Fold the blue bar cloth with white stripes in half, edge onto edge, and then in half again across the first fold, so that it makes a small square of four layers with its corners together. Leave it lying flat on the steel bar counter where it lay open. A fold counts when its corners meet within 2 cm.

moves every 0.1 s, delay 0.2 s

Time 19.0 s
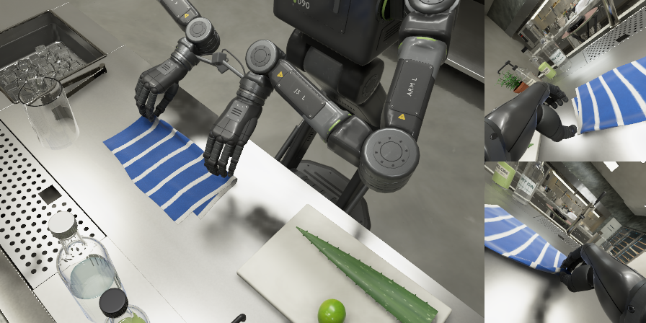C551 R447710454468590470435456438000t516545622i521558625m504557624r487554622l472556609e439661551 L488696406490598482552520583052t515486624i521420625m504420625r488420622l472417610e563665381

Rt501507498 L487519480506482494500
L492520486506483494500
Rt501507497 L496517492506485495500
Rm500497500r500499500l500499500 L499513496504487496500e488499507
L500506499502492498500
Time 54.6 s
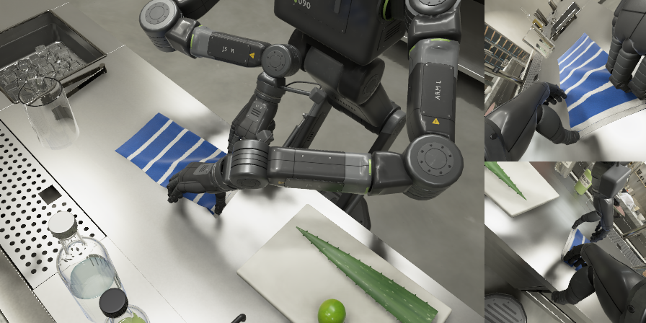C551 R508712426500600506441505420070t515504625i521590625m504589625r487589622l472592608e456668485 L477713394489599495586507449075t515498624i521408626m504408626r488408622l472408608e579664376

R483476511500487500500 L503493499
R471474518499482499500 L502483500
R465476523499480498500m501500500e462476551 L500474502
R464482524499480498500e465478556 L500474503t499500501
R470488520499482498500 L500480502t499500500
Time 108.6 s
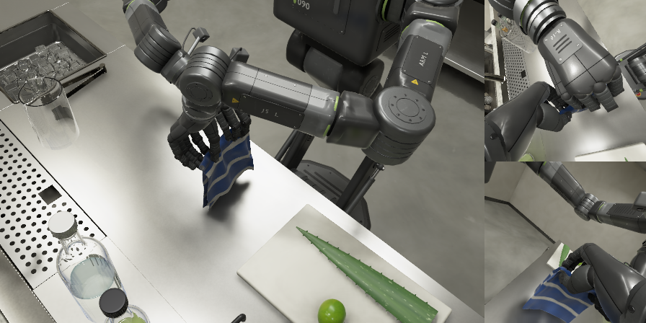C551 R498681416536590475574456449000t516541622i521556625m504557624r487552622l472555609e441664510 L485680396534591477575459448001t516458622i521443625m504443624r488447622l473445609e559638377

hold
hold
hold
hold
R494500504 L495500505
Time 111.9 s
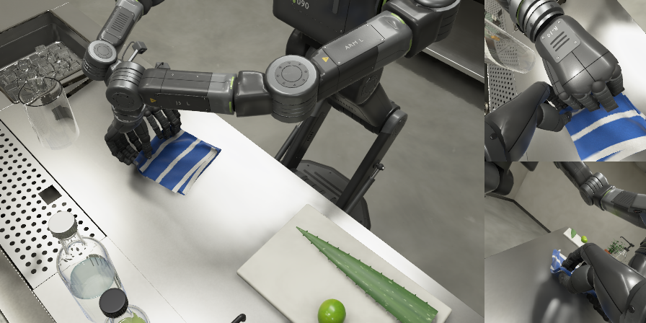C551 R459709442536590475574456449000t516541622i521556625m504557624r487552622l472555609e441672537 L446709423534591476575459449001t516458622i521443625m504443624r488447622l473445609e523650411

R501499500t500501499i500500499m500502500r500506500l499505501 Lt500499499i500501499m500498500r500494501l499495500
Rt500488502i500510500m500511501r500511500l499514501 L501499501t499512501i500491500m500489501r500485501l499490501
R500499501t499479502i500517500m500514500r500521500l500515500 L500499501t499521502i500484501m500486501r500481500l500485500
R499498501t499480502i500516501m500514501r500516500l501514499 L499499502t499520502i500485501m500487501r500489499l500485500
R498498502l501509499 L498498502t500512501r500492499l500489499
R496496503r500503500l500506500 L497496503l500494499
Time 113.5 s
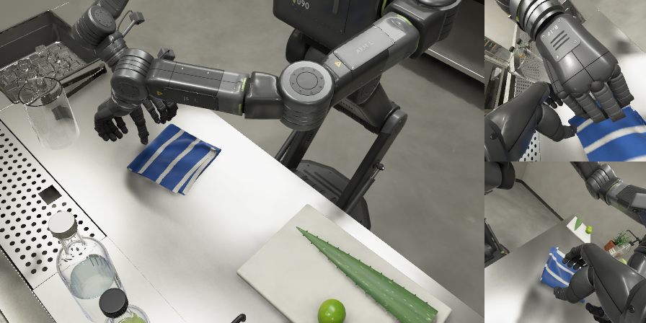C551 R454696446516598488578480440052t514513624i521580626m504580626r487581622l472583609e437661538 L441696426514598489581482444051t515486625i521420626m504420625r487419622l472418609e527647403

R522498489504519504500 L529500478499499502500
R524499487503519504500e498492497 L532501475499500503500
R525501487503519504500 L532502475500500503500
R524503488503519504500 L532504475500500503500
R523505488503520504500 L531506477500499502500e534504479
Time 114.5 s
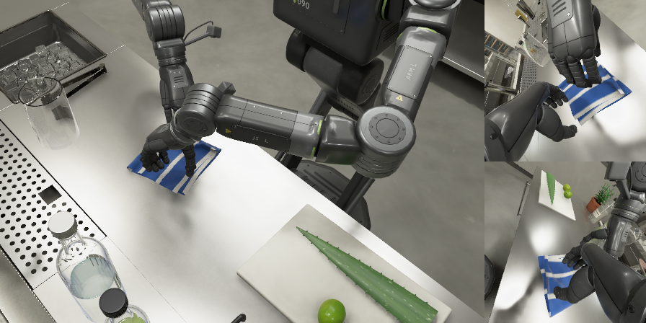C551 R471699436497600498527499404052t514513624i521580626m504581626r487581622l472583609e436656533 L467699405505599487584489446052t515487625i521420626m504420625r487419622l472418609e557651379

R510513495503520505500 L519514486499500503500
R507511497504519505500e505507477 L514514491499499503500
R504509499503517504500e505505480 L508513495499499502500
R502506500503514503500 L504510498
R501503500501509502500 L502505500499500501500
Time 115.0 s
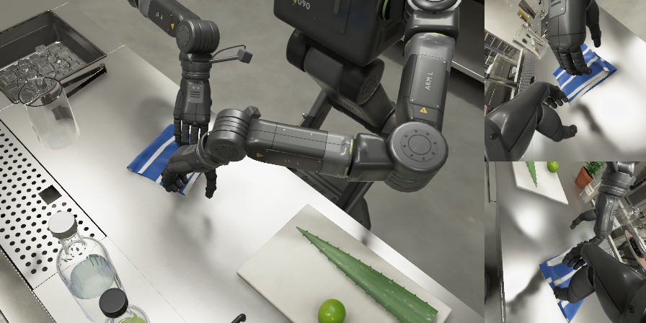C551 R476705433491599506495505400052t514513624i521580626m504581626r487581622l472583609e438661521 L476706397501599486585492447052t515487625i521420626m504420625r487419622l472418609e570655375

L501501500
hold
hold
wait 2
R500499501
R500500502 L500499502
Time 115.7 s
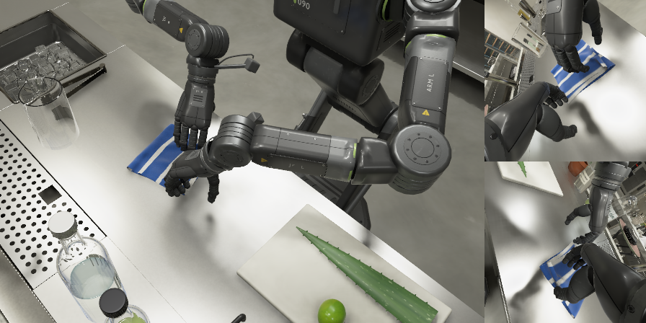C551 R476707432489599508485507401052t514513624i521580626m504581626r487581622l472583609e439663517 L476709397499599485585493447052t515487625i521420626m504420625r487419622l472418609e572657375

hold
R500500502
L500499501
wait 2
R501501501 L501501500
R501503501 L501504501
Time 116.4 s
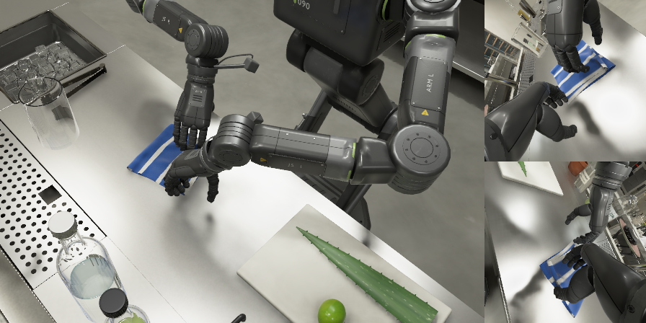C551 R476707433489599508485507401052t514513624i521580626m504581626r487581622l472583609e439663518 L476709397499599485585493447052t515487625i521420626m504420625r487419622l472418609e571657375

R501504501 L501506501
R500505500 L500506501
R500505500 L500505500
R501505501 L501504501
R501503501 L501503501
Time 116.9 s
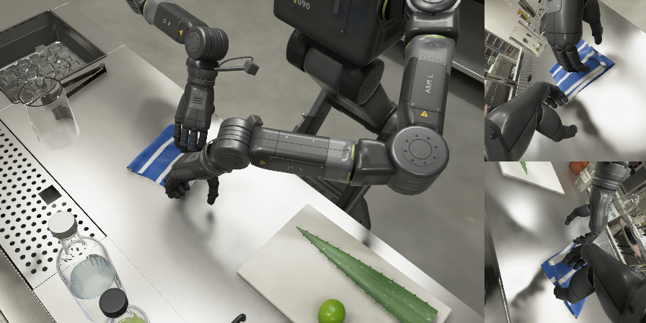C551 R476709433489599508485507401052t514513624i521580626m504581626r487581622l472583609e439664518 L476711397499599485585493447052t515487625i521420626m504420625r487419622l472418609e571658376

R501503501 L501502501
L501502500
hold
R500500500 L501502500
hold
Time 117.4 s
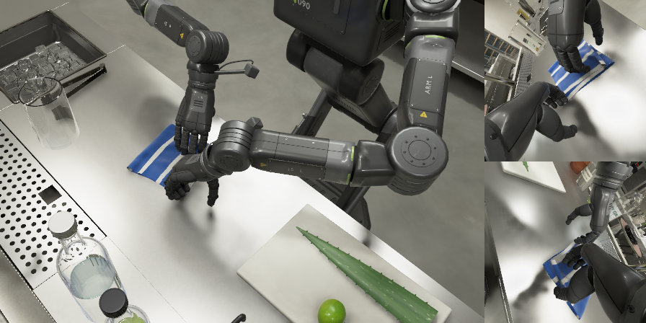C551 R476711433489599508485507401052t514513624i521580626m504581626r487581622l472583609e440665518 L476712397499599485585493447052t515487625i521420625m504420625r487419622l472418609e572659376

hold
Li501499500
hold
hold
R501500501
Li500498500
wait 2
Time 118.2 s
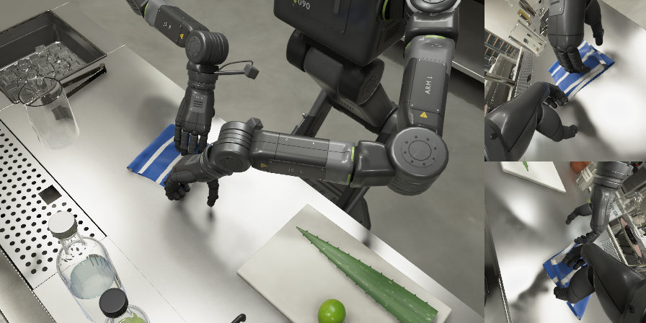C551 R476712433489599508485507401052t514513624i521580626m504581626r487581622l472583609e440665518 L476712397499599486585493447052t515487625i521420625m504420625r487419622l472418609e572659376

R500500501
R501500501
R502500502
R503500503 Li500499501
R504500504
R504500504
R504500504501500500500
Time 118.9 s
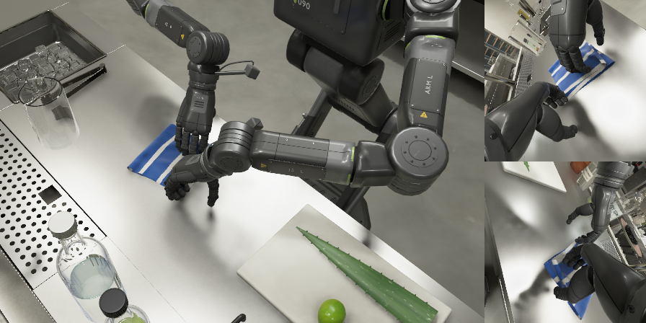C551 R477712433489599508485507401052t514513624i521581626m504581626r487581622l472583609e440665518 L476712397499599486585493447052t515487625i521420625m504420625r487419622l472418609e572659376

R504500504i500499500 Li500498500
R504499503
R503500503i501497500
hold
hold
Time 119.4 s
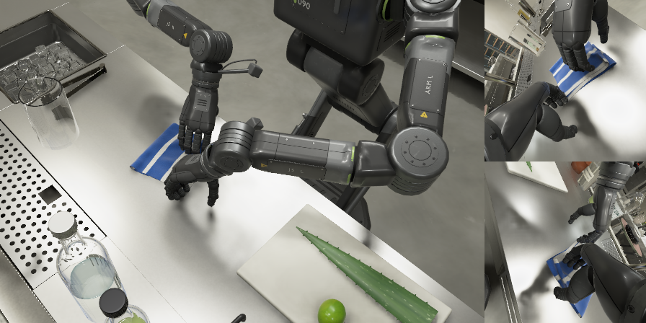C551 R478712435489599509485507401053t514513624i521582625m504581626r487581622l472583609e440666518 L476712397499599486585494447052t515487625i521420625m504420625r487419622l472418609e572659376

hold
R501499501
Ri500497499 Li501498500
hold
R500498500i500498500
R500497500 L501502501
R501497500500501500500 Li500498501
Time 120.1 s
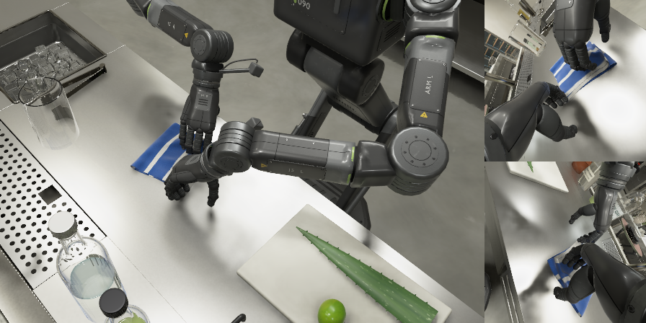C551 R479712435489599509485507401052t514513624i521579625m504581626r487581622l472583609e440666518 L476712397499599486585494447052t515487625i521420625m504420625r487419622l472418609e572659376

R504497501499506499500i500501500
R507497502499511498500i500502500
R510497504499516497500 Li500497500
R512498505499517497500
R514499505499518497500
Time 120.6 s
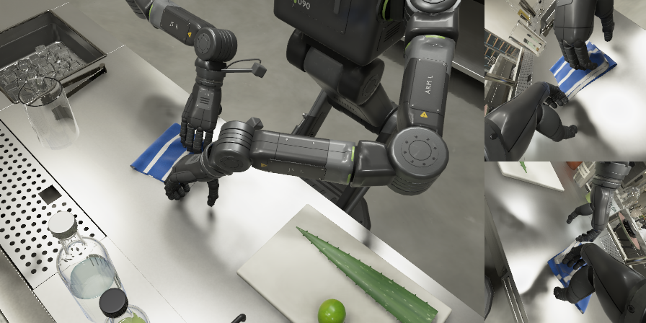C551 R480711435492599509476507403052t514513624i521580625m504581626r487581622l472583609e441667517 L476712397499599486585494447052t515487625i521420626m504420625r487419622l472418609e572659376

R514500506499518497500 Li500497500
R514500506499517497500
R512500505499515498500
R509501504499510499500
R505503503
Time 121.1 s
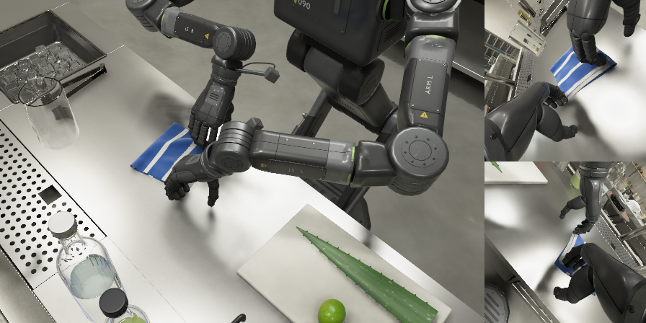C551 R487711438500600508449507414052t514513624i521580625m504581626r487581622l472583609e444673512 L476712397499599486585494447052t515487625i521420625m504420625r487419622l472418609e572659376

R502504502e500500500
R501504501e499499500
R500503501
hold
hold
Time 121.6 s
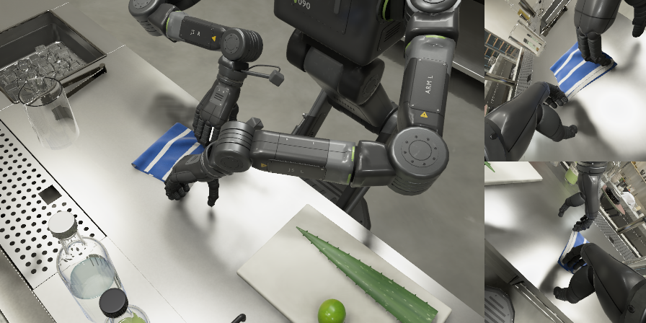C551 R489712438501600507444506418052t514513624i521580625m504580626r487581622l472583609e446674510 L476712397499599486585494447052t515487625i521420625m504420625r487419622l472418609e572659376

hold
Li501498501
Ri500500501
Rm500500499 Li501498500
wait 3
Ri500501500m500500501 L501501501
L501500501
L501498500
L501497500
R500501502 L501494499
R501500502 L502490499501499500500e501493498
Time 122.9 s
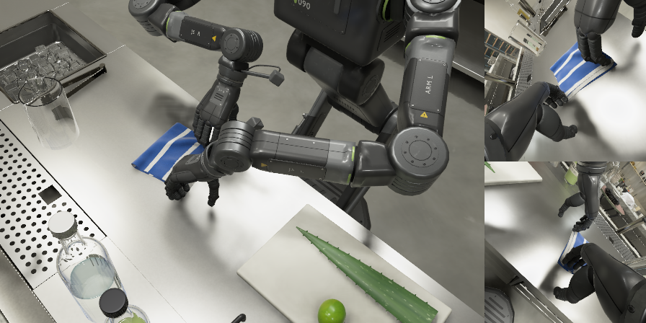C551 R489712438500600507444506418052t514513624i521580626m504580625r487581622l472583609e446675510 L476712397499599485585493447053t515487625i521419625m504420625r487419622l472418609e572659376

R501498502 L504483498502498500500i500501500e506489496
R500495501i500501500 L507477498503497500500i499502500
R499488502500499500500 L510470497504496500500
R498480503499498500500 L515465496504495500500
R496471506499496500500 L521463494505495501500
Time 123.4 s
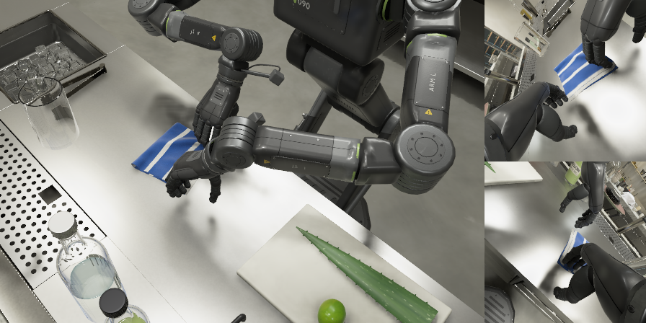C551 R489711438501600508444507418053t514513624i521581626m504580626r487581622l472583609e446674510 L478705396500599488586494450053t515487625i521419625m504420625r487419622l472418609e574655374

R493464509498494500500i500499500 L526465493505495501500
R488459514497493500500 L529469493505495500500
R484460520497493500500 L529474493504495500500
R480464525497492500500e483475538 L527480495503496500500
R478469527497492500500 L525485496503497500500
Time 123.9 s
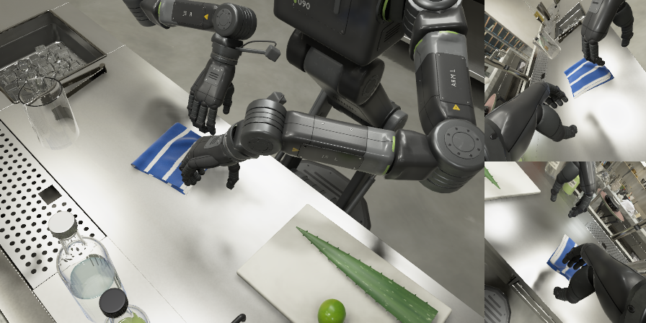C551 R486698441500600505450504414052t514513624i521580626m504580626r487581622l472583609e442667513 L487691393499600495590499456052t515487625i521420625m504420625r487419622l472418609e585650371

R480477525497493500500 L519489497502498500500
R483484521498495499500 L514492497502498500500
R488490514499496500500 L509495498
R491493509 L507497499501499499500
R496497505500499500500
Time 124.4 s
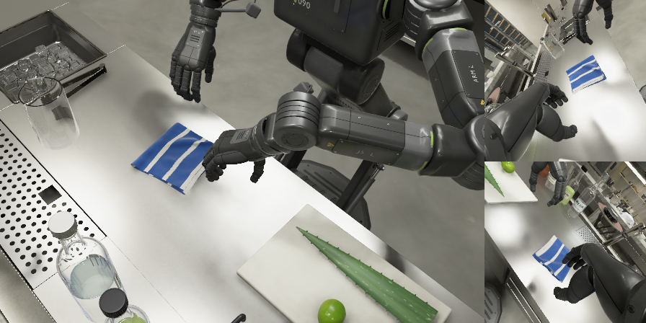C551 R476684453500600500461500408052t514513624i521580626m504580626r487581622l472583609e436657535 L498684390499600500592501461052t515487625i521420625m504420625r487419622l472418609e597647371

hold
hold
R501499500
hold
hold
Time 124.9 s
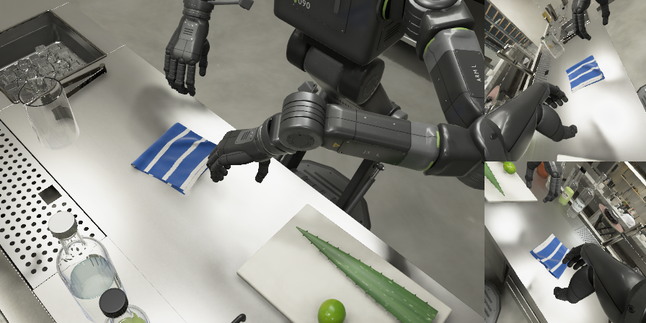C551 R474683455500600500462500407052t514513624i521580626m504580626r487581622l472583609e436657537 L499683390500600500592501462052t515487625i521420625m504420625r487419622l472418609e597647371

hold
hold
hold
hold
hold
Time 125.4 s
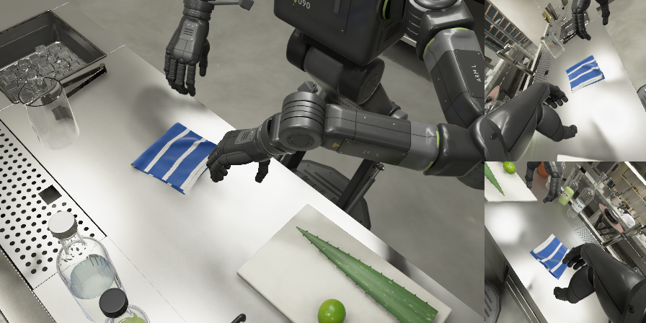C551 R475683454500600500462500408052t514513624i521580626m504580626r487581622l472583609e436657537 L499683390500600500592501462052t515487625i521420625m504420625r487419622l472418609e597647371

hold
hold
hold
hold
hold
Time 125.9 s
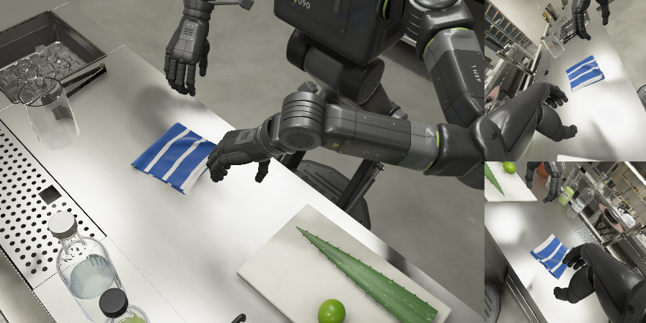C551 R475683454500600500462500407052t514513624i521580626m504580626r487581622l472583609e436657537 L499683390500600500592501462052t515487625i521420625m504420625r487419622l472418609e597647371

done
